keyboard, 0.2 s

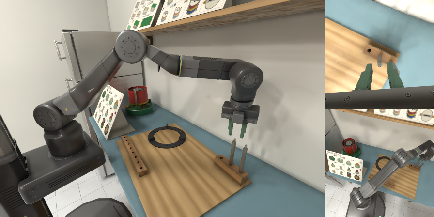R 266 315 488, 9 99 15, 85 0 -52, 29. Base. Camera 520, -2 39 92, 100 4 0

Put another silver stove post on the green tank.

> f9
